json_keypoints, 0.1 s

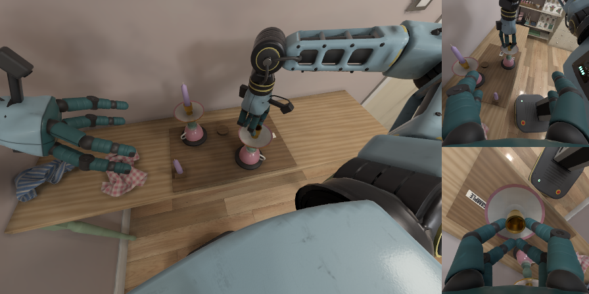R 374 -277 187, -1 0 -100, -45 89 1, 24, tips 18 -20 131, 19 20 131, -19 7 127, -19 -7 127. L 356 38 349, -10 -82 -56, -99 3 13, 112, tips 19 66 131, 19 -66 131, -19 -66 131, -19 66 131. Camera 117 -33 568, 50 -26 -83, -46 -89 0
{"right": {"points": [375.1, -277.0, 307.3, 384.2, -296.1, 187.2, 364.4, -257.2, 187.5], "thumb": [18.1, -19.6, 130.9], "index": [18.6, 20.3, 131.2], "middle": [-18.6, 6.6, 127.0], "ring": [-18.6, -6.8, 126.9]}, "left": {"points": [367.5, 137.3, 415.6, 290.6, 40.2, 357.3, 421.1, 36.8, 339.8], "thumb": [18.6, 66.1, 131.0], "index": [18.6, -66.2, 131.0], "middle": [-18.6, -66.2, 131.0], "ring": [-18.6, 66.2, 131.0]}}

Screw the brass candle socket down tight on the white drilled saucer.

{"right": {"points": [376.0, -290.4, 307.8, 372.2, -303.8, 187.7, 379.0, -275.3, 187.9], "thumb": [18.3, -8.3, 127.4], "index": [18.6, 2.7, 124.7], "middle": [-18.6, 4.0, 125.9], "ring": [-18.6, -3.9, 125.6]}, "left": {"points": [367.2, 137.2, 415.6, 290.4, 40.1, 357.3, 420.9, 36.6, 339.9]}}
